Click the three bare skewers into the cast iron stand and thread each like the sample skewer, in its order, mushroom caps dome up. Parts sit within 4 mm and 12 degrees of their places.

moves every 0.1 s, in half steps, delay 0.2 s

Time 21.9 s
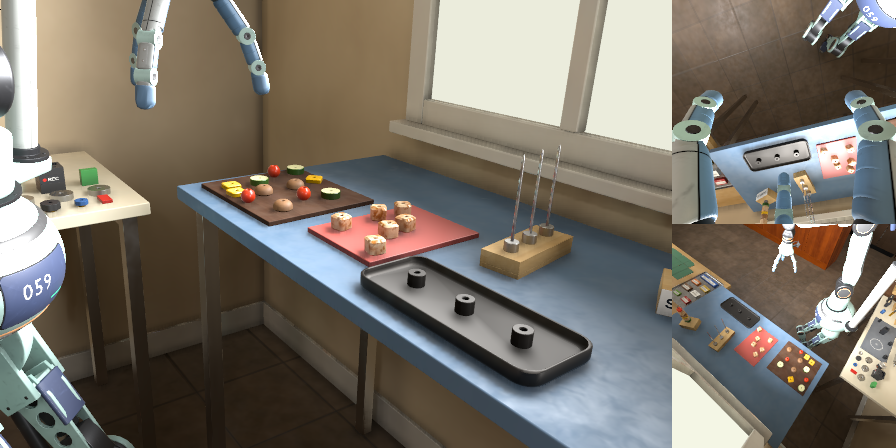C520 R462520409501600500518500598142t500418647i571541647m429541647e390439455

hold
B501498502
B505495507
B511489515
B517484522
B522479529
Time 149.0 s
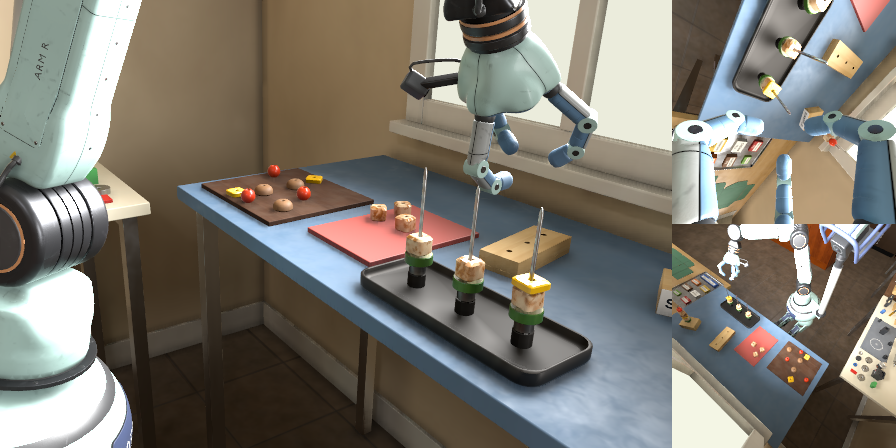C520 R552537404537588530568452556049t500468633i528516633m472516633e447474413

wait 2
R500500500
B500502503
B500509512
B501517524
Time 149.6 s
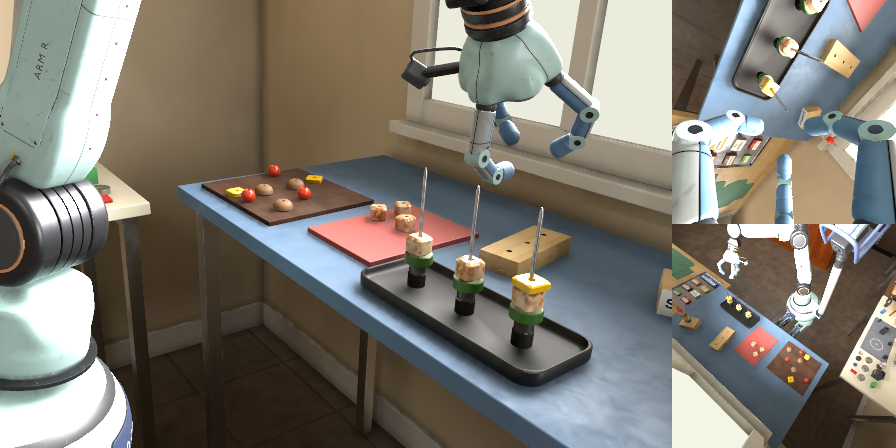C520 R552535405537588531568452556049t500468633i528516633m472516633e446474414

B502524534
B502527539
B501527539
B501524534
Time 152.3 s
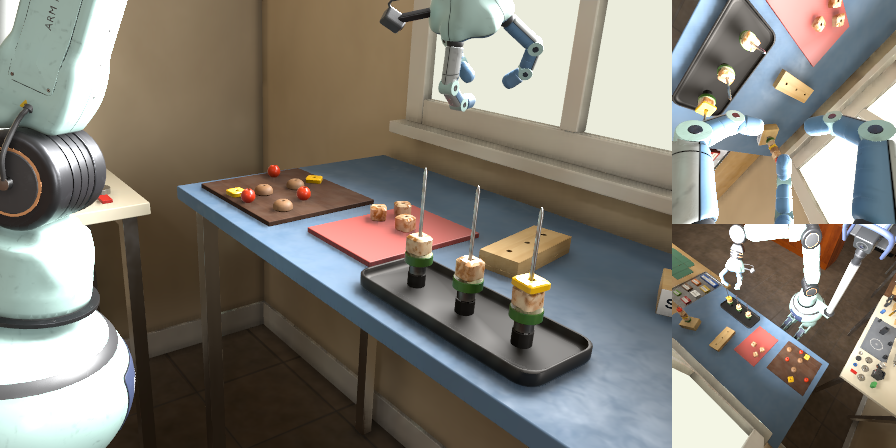C520 R547524443531588537557452566049t500468633i528516633m472516633e442463433

E472500
hold
hold
hold
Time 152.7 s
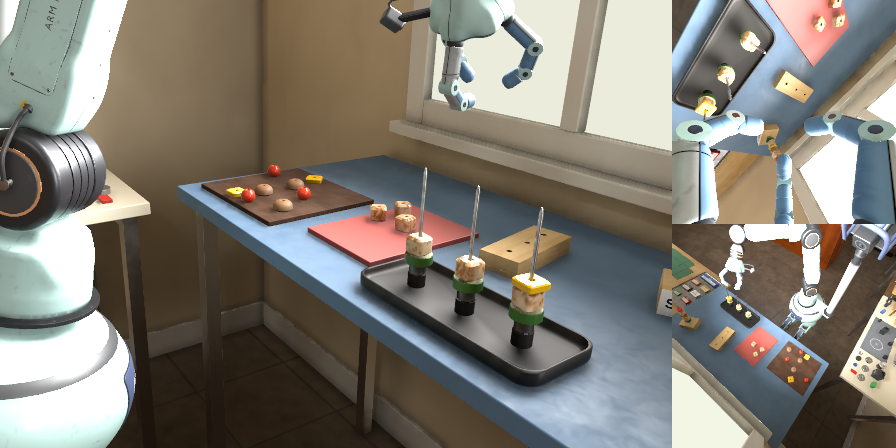C520 R547524443531588537557452566049t500468633i528516633m472516633e442463433

hold
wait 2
R487512527498506504500
R474524558497512505500
R465532581497518507500
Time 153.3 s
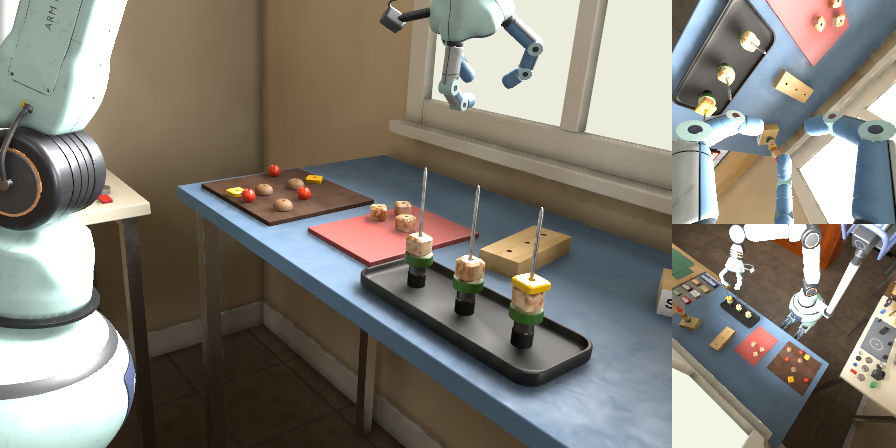C520 R547524443531588536558452566049t500468633i528516633m472516633e441463433

R462536593496520509500
R460540596497520512500
R460540596497520512500
R460540596497520512500
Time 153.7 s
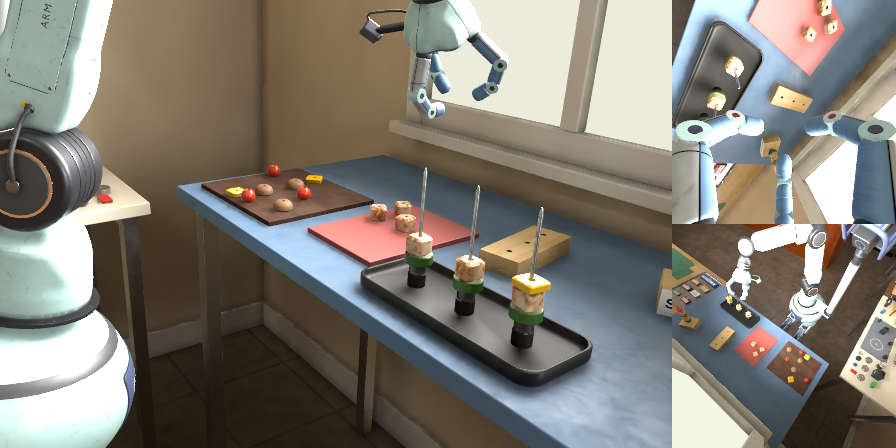C520 R539532462530591529569458559049t500468633i528516633m472516633e434461436

R459538598497520510500
R460540596497520510500
R460540596497520512500
R462540597497522512500
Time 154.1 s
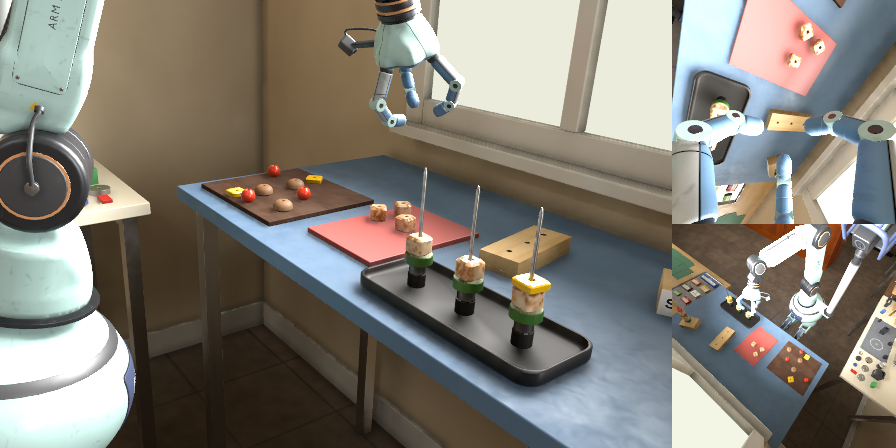C520 R531540480527593523580465549049t500468633i528516633m472516633e434461438

R463540595497522510500
R460540596497520510500
R460540596497520510500
R460540596497520512500
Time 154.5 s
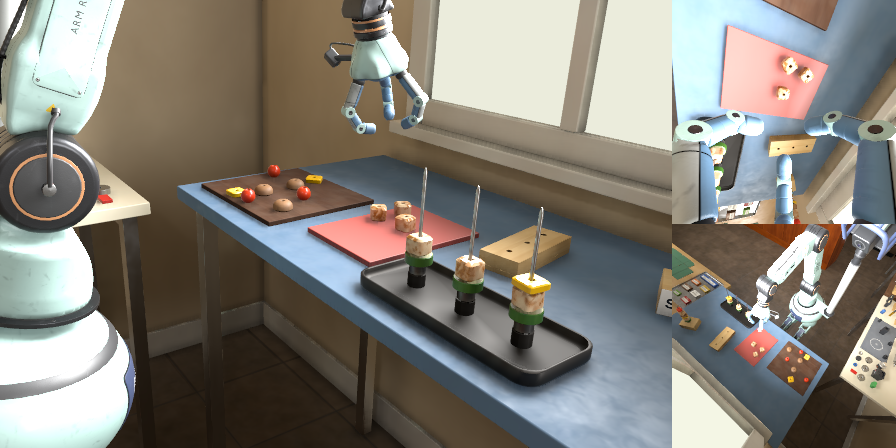C520 R521550504522596515590474535049t500468633i528516633m472516633e441465446

R460540596497520512500
R460540596497522510500
R459542598497522510500
R462542597499520511500
